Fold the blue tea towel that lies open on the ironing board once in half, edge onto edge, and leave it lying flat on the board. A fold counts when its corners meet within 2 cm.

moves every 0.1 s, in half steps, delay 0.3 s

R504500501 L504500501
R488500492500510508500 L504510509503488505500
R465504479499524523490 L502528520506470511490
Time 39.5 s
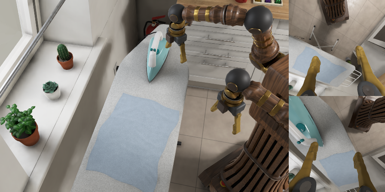C552 R526732485502600501553500415100e595661455 L563724391500600500553500415100e627687353

R434510459492546541500 L501552533514446519500
R410516443481566555489 L497572544522424526489
R395520439466582562500e478530454 L493582553531412528500
R391524437451594566489e475530460 L488586560536408527489
R394526443438600562500e470526474 L484582561540410524500
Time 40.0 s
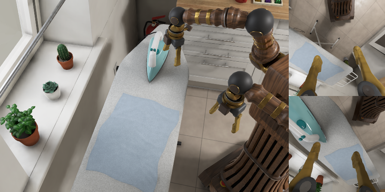C552 R516733479483599499533504406081e596662451 L562731395490599504572510432081e629688348

R401528448426602557490e464522493 L482578559543414521490
R416526459420596548500e459516509 L479566556543424519500
R430526468420588539500e453514520 L478556550542434516500
R440528476421584533490e447524509 L477550546539442512490
R444530479416584530500e441548472 L475548546541444510500
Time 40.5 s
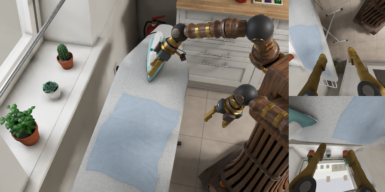C552 R494739467439578487471463412060e595664449 L558749407466593517593535494060e630690343

R445536483412586529489 L473548547543444509489
R448538485408590528500 L469544547547444510500
R450540488405590526490 L467542548549446508490
R458540493407588524500e453602416 L467538548548450506500
R471532496428566519500e466594426 L466536544548454504500
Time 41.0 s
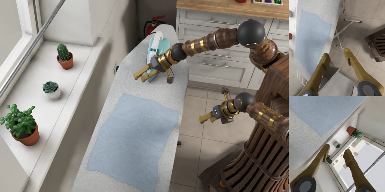C552 R481746462417555492447418478040e587671443 L552759416450583526582537543040e627691347

R485518497460538513500 L474526532538464504500
hold
R502498502497504503500
hold
R502496502500500500500 L505500503
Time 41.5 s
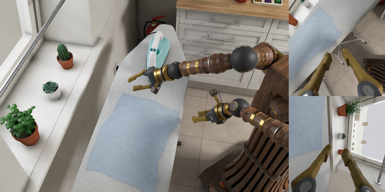C552 R475752460411545507461416537031e583684431 L545766423438572532564522574031e622698350

hold
hold
R502498502
L504500501
R503498503 L507500503
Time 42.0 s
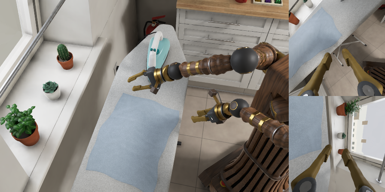C552 R475752460411544507461416538031e584684431 L545766424438572532563521575031e621698350

hold
hold
hold
R504498501498502500500 L503502503502498500500
L501504506504496501500
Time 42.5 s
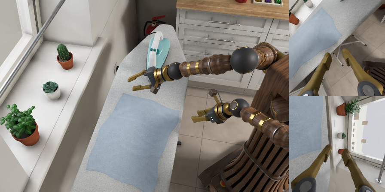C552 R475752460411544507461416538031e583684431 L545766424438572532563521575031e622698350

L501504506504496501500
R502498502
hold
hold
hold
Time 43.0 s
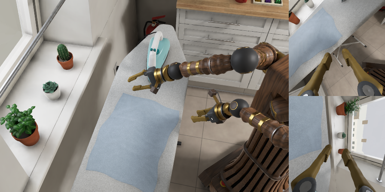C552 R475752460411544507462416539031e584684431 L545766424437571532562520576031e621699350

R502502500498502498500
R502512498493504495500
R498524492488510490500e474522503
R497538486481516486500e469524507
R494548481473524481500e463526510
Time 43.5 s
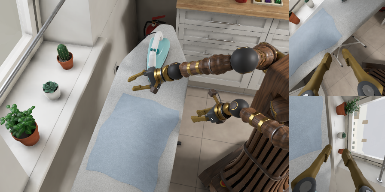C552 R475752460411545508461417540031e583684431 L545766425437570532561520576031e621699350

R493554477467530480500e457524519
R493556475463538479500e452524525
R493554475461546480500
R491544477462556484500e446524536
R490530482461564490500e443528541
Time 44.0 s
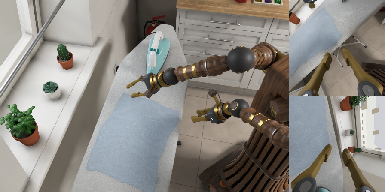C552 R473763456420558513461432562031e580685433 L545766425437570532561520576031e621699350

R489516488463570500500e443532541
R487502497465576508500e442534543
R487492507466580515500e439540542
R489482517470582523500e439544542
R491474524472582531500e443548539
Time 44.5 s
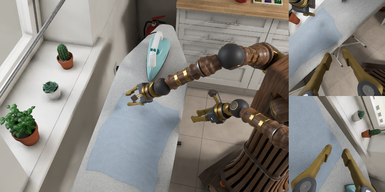C552 R470769452433568529492455589031e573687440 L545766424437570532561520576031e621699350

R494464530475580536500e446550536
R495456536477576538500e449550531
R500456537481568537500e454550526
R502458536485558536500e459550521
R505464532490548531500e464552514
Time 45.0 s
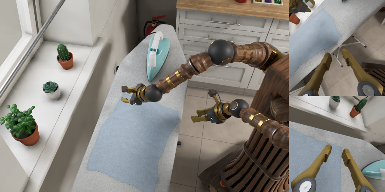C552 R467764456443564552551478583031e565689448 L545766424437570532561520576031e621699350

R505470523493536524500e467550509
R506480517496524517500e472546502
hold
R505494505
hold
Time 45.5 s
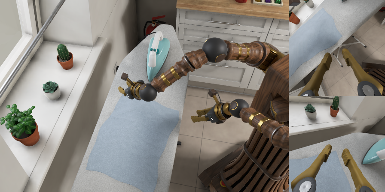C552 R467757462451558565579498562031e562691452 L545766425437570532561520576031e621699350

hold
hold
R505508503 L494504511504496499500
R505520503 L480508521510490500500
R503534505 L464514532516486501500
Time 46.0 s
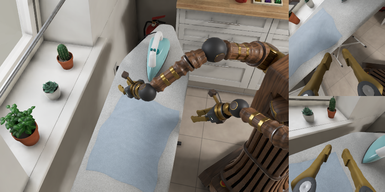C552 R467756463451557566580500560031e562691452 L545766424437570532561520576031e621699350

R501544506 L453520541523482501500
R502554508 L446526546527480500500
R502558508 L443530549529478500500
R504558507 L446530546523482501500
R503552505 L454528543517486503500
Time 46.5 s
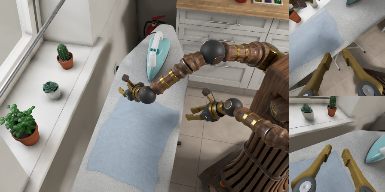C552 R466763463451557566580500560031e560695452 L537769431434567534554510584031e616707355

R503540503 L466522534511492502500
R505530503 L477516525
R505516503 L489510515
L497504507
hold
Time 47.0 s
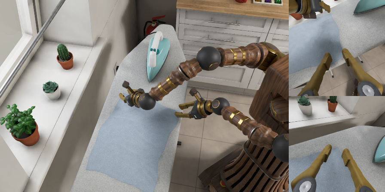C552 R466774464451557566580500560031e557701451 L526775439430562536545500589031e611718363

R504498501
hold
hold
hold
R505498503 L504502501
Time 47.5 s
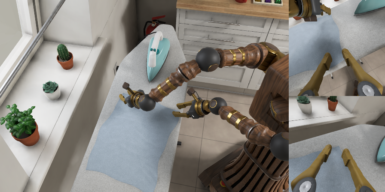C552 R466775464451557566580500560031e557702450 L525775440430562536545500589031e611719365

R503500505498498500500 L502504502
R502502510 L498508502498498500500
R503504512 L498508502
R503504512 L499508504
R502504510 L497508503500500500500
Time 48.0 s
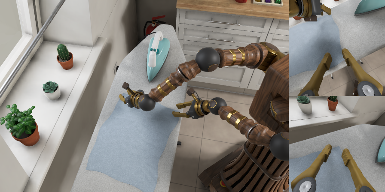C552 R465776465451558565580500560031e557702451 L525776440430562536545500589031e611719365

R500504510 L497508503
R501504512 L497508503
R501504512 L499508504
R503504512 L499506504
R502506510 L501508504
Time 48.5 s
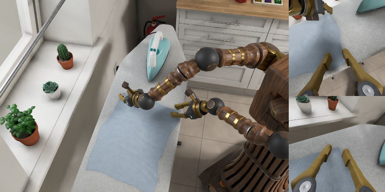C552 R464777466451558565580500561031e556703452 L523778440430562535545500589031e610720367

R503508505 L502512502
R505512503 L504514501
R506512501 L506516501
R506512501 L508514500
R507498503 L506500501
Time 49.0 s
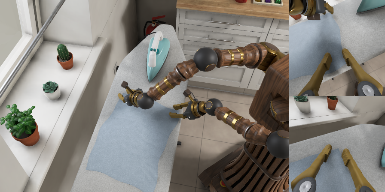C552 R464779468451558565580500561031e555704453 L521780441430562535545500589031e610722368

L506500501
hold
R506498501
hold
hold
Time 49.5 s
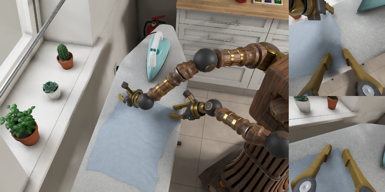C552 R464780468450558565579500561031e555704453 L521780441430562535545500589031e610722368

R504500501 L508504500
R504504501500500500490 L508508500500500500490
R506506501500500500490 L508508500500500500490
R506506501500500500490 L506508499498500498490
R507506503500500500490 L506510499498500498490
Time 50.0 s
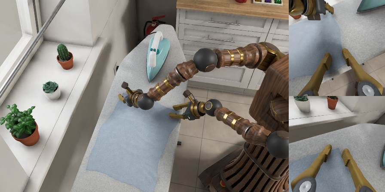C552 R464780468450558565580500561030e555705453 L522780441430561536545500589026e610723368

R507506503500500500490 L506508501498500498492
R505506503500500500494 L506508499500500498494
R505504503500500500494
R505498503 L506500499500500500495
R505488503 L506492499
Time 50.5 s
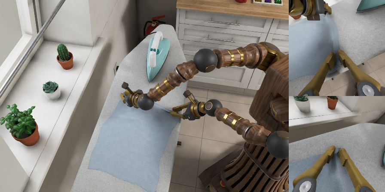C552 R464780468450558565580501560003e555705452 L522780441430562536545500589003e610723368

R505474503 L506480501
R505464503 L507468503
R507468503 L509472502
L508484500
hold
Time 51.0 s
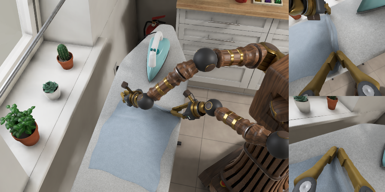C552 R464777468450558565580501560002e555703453 L521778441430562536545500589000e610721368

hold
hold
R504480501502498500500 L506482501500498498500
R504460501502496498500 L506464501503496497500
R507434503503494497500 L507436505505494497500
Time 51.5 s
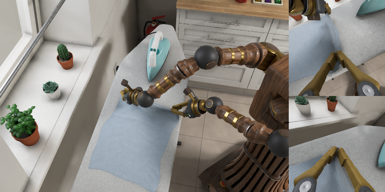C552 R464775468451558565580501560002e556702453 L522776441430562536545500589000e610719368

R508414507503492497500 L509416506509492496500
R508394510503488495500 L510396510513488495500
R510380516505486493500 L511382514517486494500
R515370521507484492500 L515374521521484493500
R517368523509482492500e520458526 L518370525525482493500
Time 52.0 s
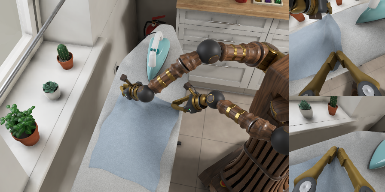C552 R464762469449558564577498564002e559693456 L522763441430562535541494591000e612712368

R517370523510478490500e522460526 L517370523530478489500e506478507
R514376516512474487500 L515376513536472486500e502494502
R503400483515466485500 L504402481542468485500e502502481
R490432445519460482500 L490434445548464484500e503512458
R481470418526450478500 L479472419546466484500
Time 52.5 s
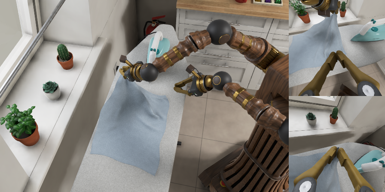C552 R466736473444558559567489574002e568677465 L524736445428559537526474593000e615702369

R474500407531440475500 L475500411544470485500
R475524409536434476500 L476526415540472485500
R475538411538430478500 L477540419540472485500
R475552409541430481500 L477554419539472483500
R474562407541430483500 L474562418539474483500
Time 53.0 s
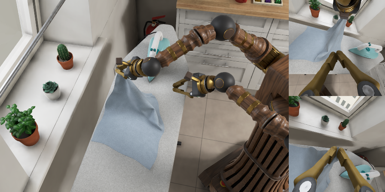C552 R462729458434558548532465588002e569677465 L520729431426556538500444583000e616703359

R476572409544432486500 L475572420539474483500
R476576409545432488500 L477578421540474485500
R479582410547432492500 L479584423540474485500
R481586412548432494500 L480586425538474486500
R482588418551434497500 L480586427537474484500
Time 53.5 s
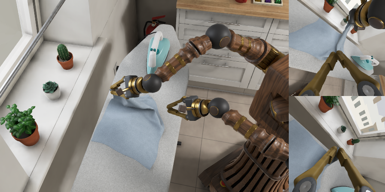C552 R455742438422555529484437576002e564684459 L513742413425553540478424561000e617715347

R485586421549436500500 L481584430537476484500
R489576431546442503500 L485574440536478486500
R494566444542450505500 L489564447532480487500
R499548459534460505500 L496546462525484491500
R504534471524470505500 L500532471519488492500
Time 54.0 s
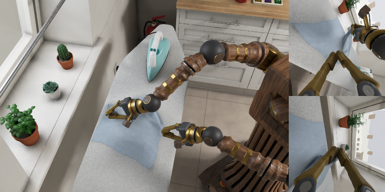C552 R450760420414551510455418534002e559696451 L508760397424550541460414532000e619730340

R507518484513482503500 L505518485
R509510494507490503500
L509500502
hold
hold
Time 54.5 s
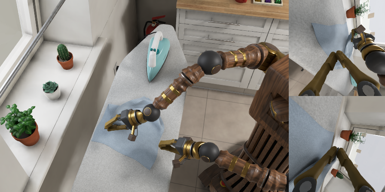C552 R448768413412548500453412510002e558703447 L506768391423549542454413517000e620736339

hold
hold
hold
L507494505
hold
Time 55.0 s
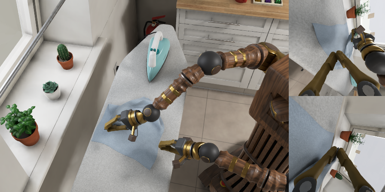C552 R448768413412547500453412509002e558703447 L506768391423549541454413517000e620736339

hold
hold
L521494512485508507515
L534490523470520513528
L549486537451534521500
L559482547438546526527
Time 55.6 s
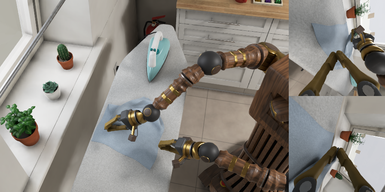C552 R448768413412547500453412510002e558703447 L505767391423549541454413518000e619736339

L567484553425556530500
L574484558419562534514
L576488561417566534500
L578490561418568536510
L578494561420570536500
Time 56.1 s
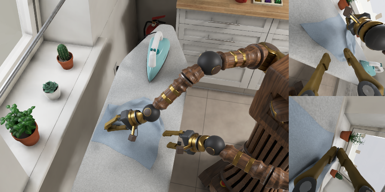C552 R448768413412547500453412510002e558703447 L515765399427553543480423561043e621728336

L578496561422570535500
L571500556429566533500
L564502550441558529500e495482513
L552504540457544519500
L544502532474528512500
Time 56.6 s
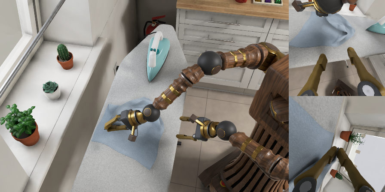C552 R448768413412547500453412510002e558703447 L530763411433561544534472590060e622716337

L529502520487514505500
hold
hold
L507502503
hold
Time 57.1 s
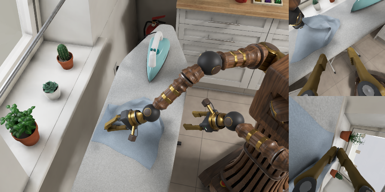C552 R448768413412547500453412510002e558703447 L538763418437564544558500582060e622713338

hold
L489502486500494500460
L473504467500486502460
L449506443501478504460
L433510426501472506460
L418514415501466506473
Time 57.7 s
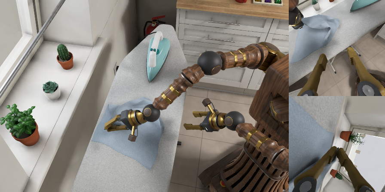C552 R448768413412547500453412510002e558703447 L536764416436564543556500583046e622713338

L409518409502464508500
L405524410502462508500
L402528413504462509500
L400536423504462511500
L398544434504464511500
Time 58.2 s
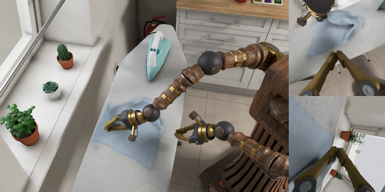C552 R448768413412547500453412510002e558703447 L518767398425560528535501594000e620718339

L410546452
L426544469
L448534487
L469526498
L491520504
